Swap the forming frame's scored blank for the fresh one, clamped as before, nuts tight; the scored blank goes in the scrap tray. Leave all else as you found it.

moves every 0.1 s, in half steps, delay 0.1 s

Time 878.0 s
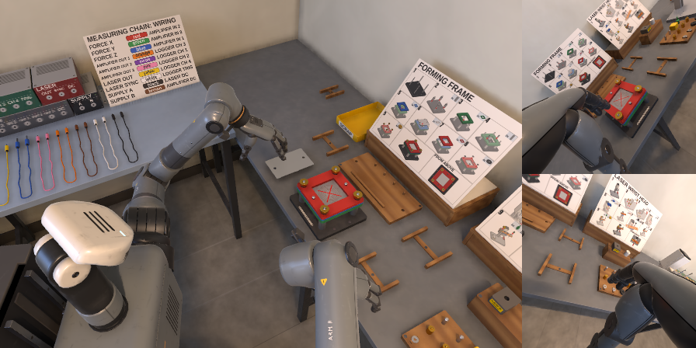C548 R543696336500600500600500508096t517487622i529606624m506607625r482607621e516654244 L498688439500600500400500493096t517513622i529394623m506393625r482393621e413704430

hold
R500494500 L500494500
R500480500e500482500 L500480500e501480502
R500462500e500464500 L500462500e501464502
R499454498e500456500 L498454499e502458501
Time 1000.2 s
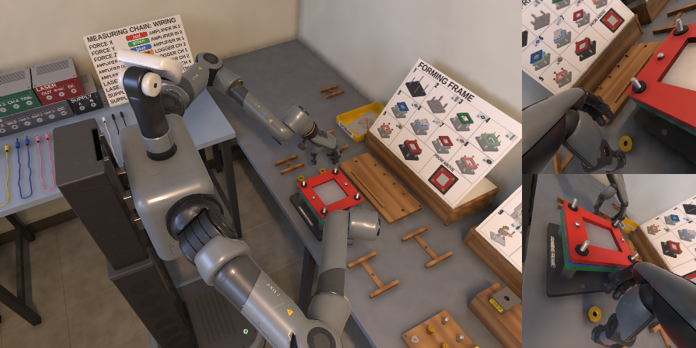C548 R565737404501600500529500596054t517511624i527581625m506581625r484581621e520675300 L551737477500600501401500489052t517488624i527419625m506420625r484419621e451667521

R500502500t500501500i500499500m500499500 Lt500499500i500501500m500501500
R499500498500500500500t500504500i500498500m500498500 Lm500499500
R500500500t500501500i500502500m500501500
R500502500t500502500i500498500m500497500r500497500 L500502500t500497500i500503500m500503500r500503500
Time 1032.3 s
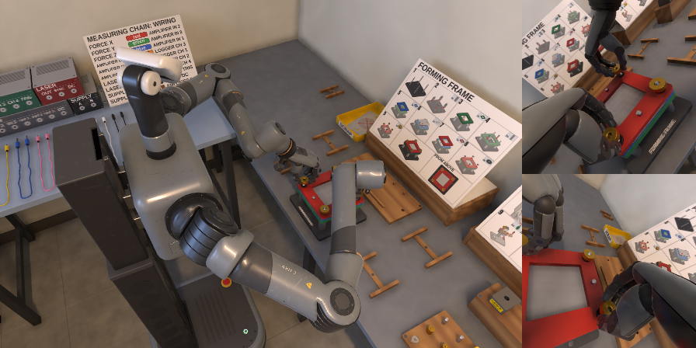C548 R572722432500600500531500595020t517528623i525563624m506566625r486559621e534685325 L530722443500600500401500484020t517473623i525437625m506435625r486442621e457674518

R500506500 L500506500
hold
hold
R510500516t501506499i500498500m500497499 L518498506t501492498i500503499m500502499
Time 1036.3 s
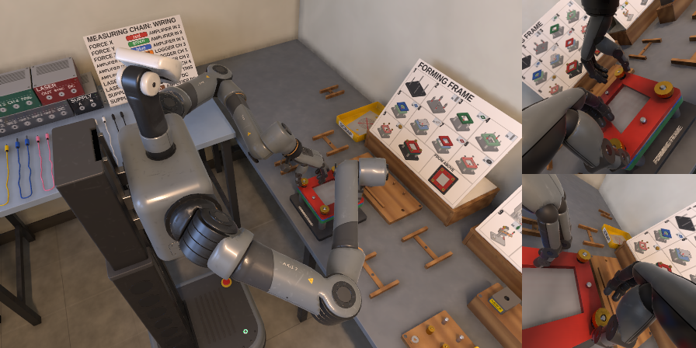C548 R574723436500600500531500595053t516508624i526578625m506578625r485578621e535686329 L535723445500600500401500484054t521492624i526422625m506422625r485422621e458674517

R496502524t502507500 L518500520t495495500
R508502523t501508500 L524500506t498494500
R518500522t499510500 L528500495t500493500
R527500516t497511500 L525500485t502493500
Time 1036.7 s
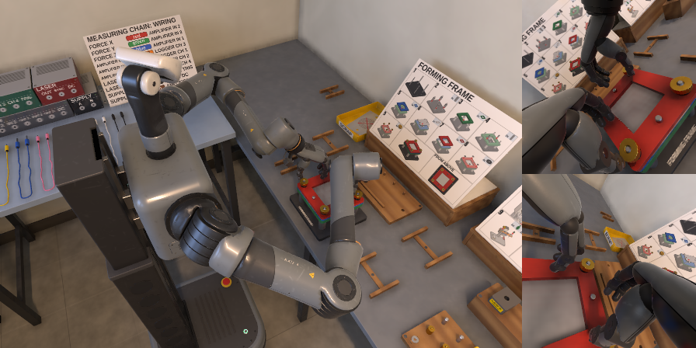C548 R572723441500600500531500595054t520507624i526578625m506578625r485578621e536687333 L538723449500600500401500484054t513492623i526422625m506422625r485422621e457673518

R532500504t495510499 L520500476t505492500e527500486
R534502487t494506499 L512500468t507493500
R527502476t495502500 L498500463t509495500
R515500469t497498500 L482500465t510500501
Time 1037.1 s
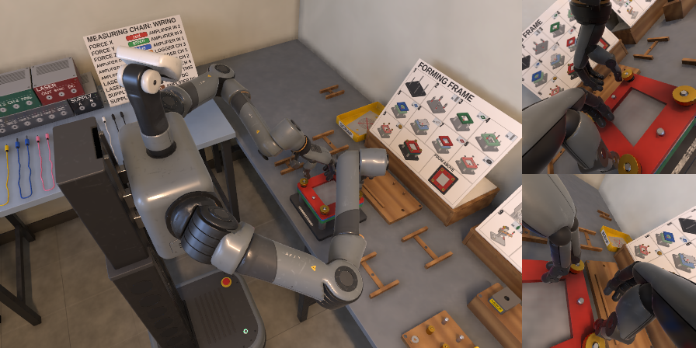C548 R577723444500600500531500595040t518521623i526578625m506578625r485578621e538686337 L542723447500600500401500484044t509483622i526422625m506422625r485422621e462674516

R502498468t498496501 L473502476t508505501
R489500476t500494501 L471502491t505507501
R482500486t501493501 L472502505t501509501
R476500494t502493500 L477500516t498507501
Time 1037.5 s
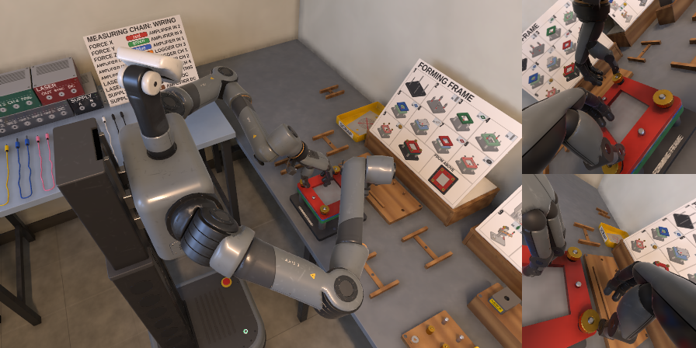C548 R579723437500600500531500595040t514521623i526578625m506578625r485578621e536685332 L538723441500600500401500484042t522481623i526422625m506422625r485422621e463675515

R471500501t504494500 L483502523t496508501
R468498511t505496500 L490502532
R472498520t506500501 L499502535t494503500
R483500527t506503501 L508500531t493498500
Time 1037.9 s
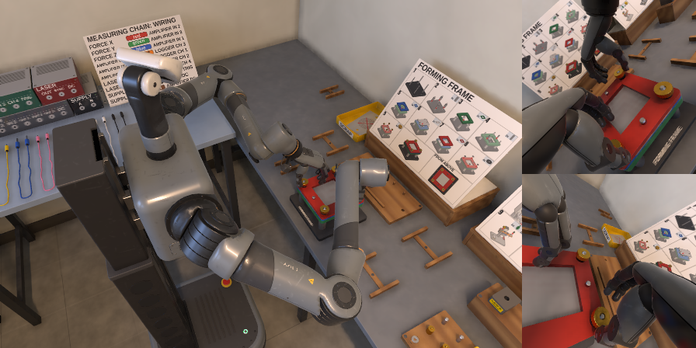C548 R574723436500600500531500595051t513511623i526578625m506578625r485578621e535686329 L535723444500600500401500484053t524491624i526422625m506422625r485422621e458674517

R493500529t505506500 L518500522t492494499
R507500527t503509500 L527500509t494492499
R518500522t501510500 L532500498t497490499e522498490
R526500514t498510500 L529500486t500490500e526498489
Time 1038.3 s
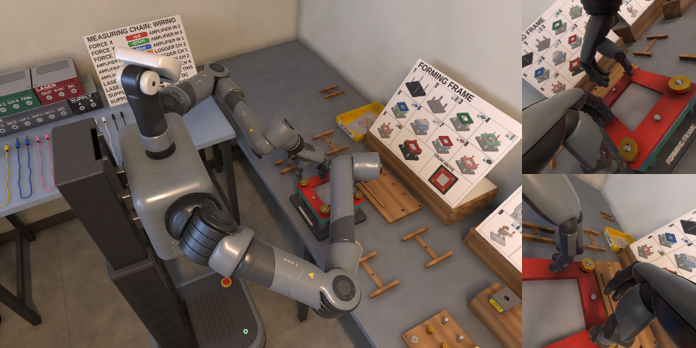C548 R572723442500600500531500595052t521509624i526578625m506578625r485578621e536687334 L537723449500600500401500484055t514493623i526422625m506422625r485422621e457674518

R532500504t496508499 L520500476t503490500
R532500489t495504499 L510500468t505493500
R525500479t495500499 L497500466t507497501
R513500472t496497500 L483500469t507502501
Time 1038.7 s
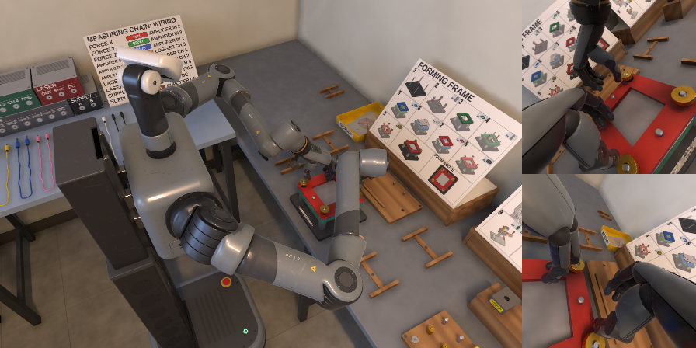C548 R577723443500600500531500595039t520522623i526578625m506578625r485578621e538686336 L542723446500600500401500484042t511480622i526422625m506422625r485422621e462674515

R502502468t496494501 L475500478t506505501
R491502473t497491501 L473502491t504508501
R483500482t499489501 L471502501t501512501
R476500494t501490501 L475500515t498513501
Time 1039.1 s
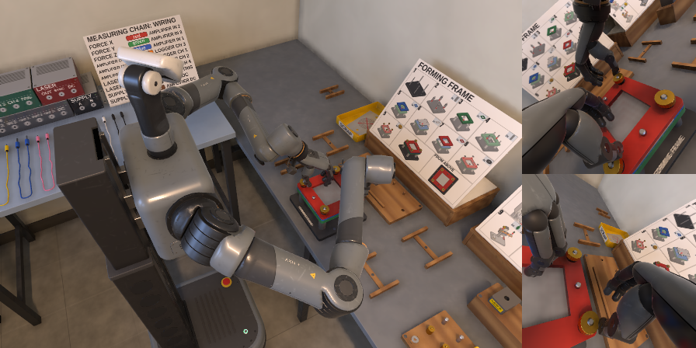C548 R579723437500600500531500595039t514522623i526578625m506578625r485578621e536686332 L539723442500600500401500484038t521476623i526422625m506422625r485422621e463675515

R471500501t503492501 L480502524t496513501
R479500506t504495501 L487502522t493510500
R489500507t505499501 Lt493506500
Rt504503500 Lt493501500
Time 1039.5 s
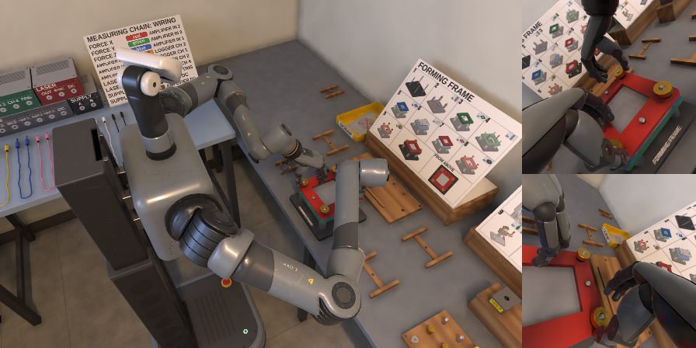C548 R575723436500600500531500595051t514510624i526578625m506578625r485578621e535686329 L535723444500600500401500484053t522491624i526422625m506422625r485422621e459675517

R501500502t504505500 Lt495497500
R500498500t504508500 Lt497495500
Rt504509500 L500500500t498494500
Rt503510500 Lt499493500
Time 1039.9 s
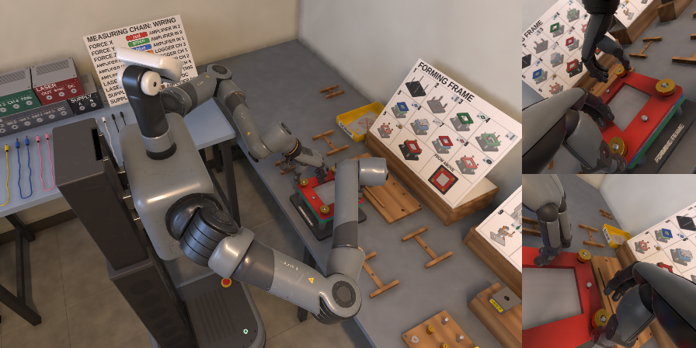C548 R574723436500600500531500595053t517509624i526578625m506578625r485578621e535686330 L535723445500600500401500484055t515493624i526422625m506422625r485422621e458675517

R499500504t503510499 Lt500492500
Rt502511499 Lt501492500
R498500507t502512499 L503500503t501491499
R491498513t502512499 L504500514t502490499
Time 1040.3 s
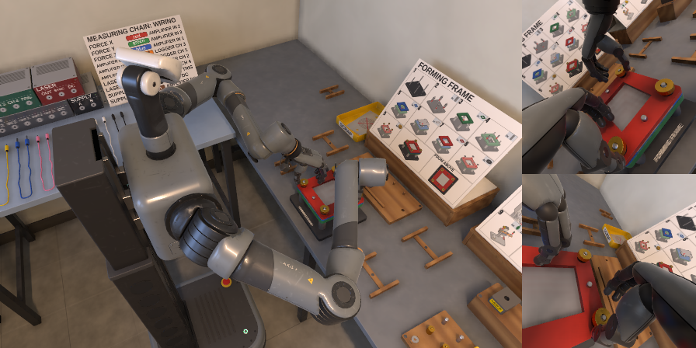C548 R574723436500600500531500595050t517511624i526578625m506578625r485578621e535686329 L534723445500600500401500484053t514491624i526422625m506422625r485422621e458675517

R484498519t502513499 L506500523t502489499
R486498526t503514499 L513500525t502488499
R494498531t502515499 L522500521t501487499
R510500528t500514499 L530500511t502487499e512492497
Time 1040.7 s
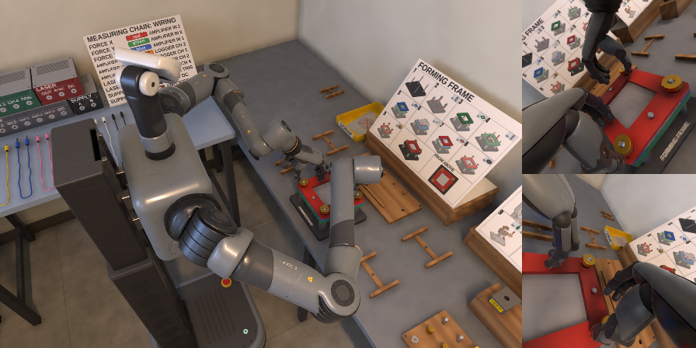C548 R571723439500600500531500595047t520514624i526578625m506578625r485578621e535687331 L535723448500600500401500484052t515490623i526422625m506422625r485422621e456674518

R521502523t498510499 L534500497t503487500
R526502512t498502500 L530498482t504490500
R527500501t498494501 L519498472t504496500
R523498492t498491501 L505498472t501503501
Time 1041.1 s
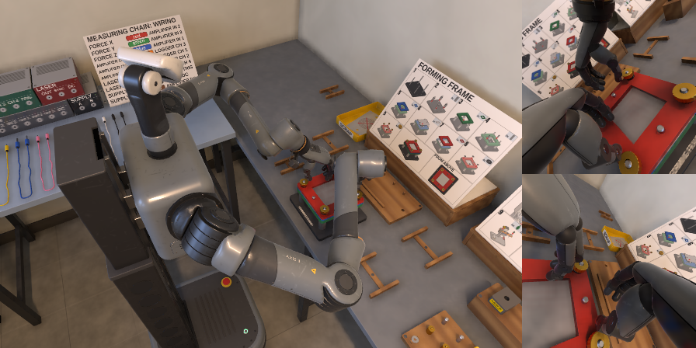C548 R576723443500600500531500595036t518525623i526578625m506578625r485578621e537687336 L542723447500600500401500484039t517477623i526422625m506422625r485422621e460673517

R517498485t499491501 L494498477t499507501
R512502476t498490500 L485500481
R504504470t498489500e495492474 L476502481t499507500
R492502469t498487500 L470502489t499510501
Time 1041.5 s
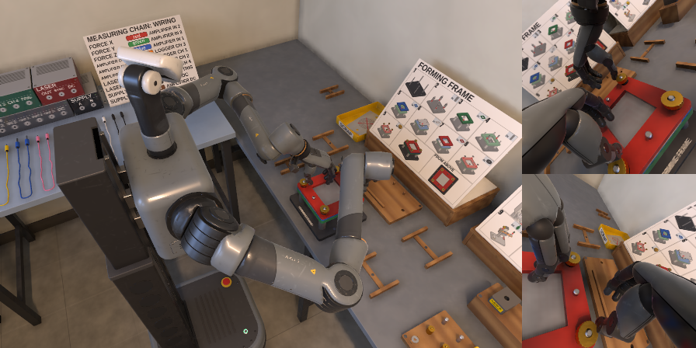C548 R579723440500600500531500595038t517523623i526578625m506578625r485578621e537686335 L540723443500600500401500484037t517475623i526422625m506422625r485422621e463675514

R479500477t500487501 L471502500t499514501
R472500489t501490501 L470502510t499519502
R469498500t503495500 L472502520t498525502
R469496508t502499500 L479502528t495530502
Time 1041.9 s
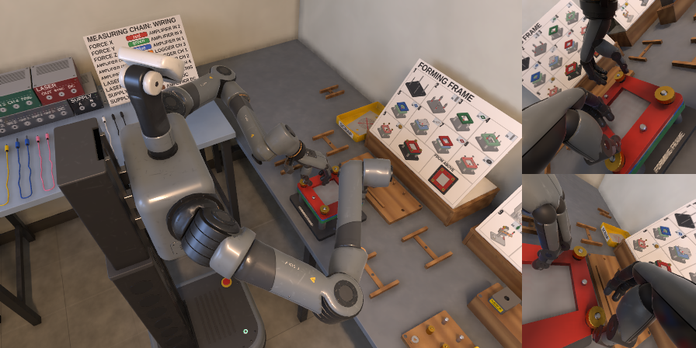C548 R576724436500600500531500595052t515509624i526578625m506578625r485578621e536686330 L537723443501600500401501484028t523466621i526422625m506422625r485422621e461675516

R469496517t502502500 L484502533t491535502
R476496525500498500500t501504500 L491502536t488539502
R487496530t502506500 L499502533t481542500
R501496533t501508500 L505504528t477542498
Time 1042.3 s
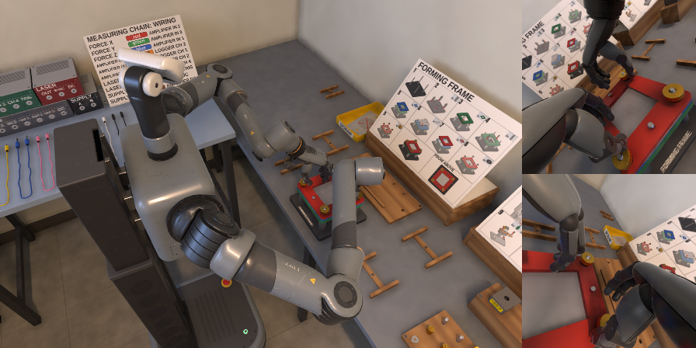C548 R572724438499600500531500595055t517506623i526578625m506578625r485578621e535687331 L539723446501600499401501484032t530471622i526422625m506422625r485422621e458674518

R511496534t500512500 L509508512t478542496
R523496523t497515500 L510506489t486535496e520498490
R534498503t496513500 L518500474t499506499
R533502483500502500500t499503500 L513500465t508481504
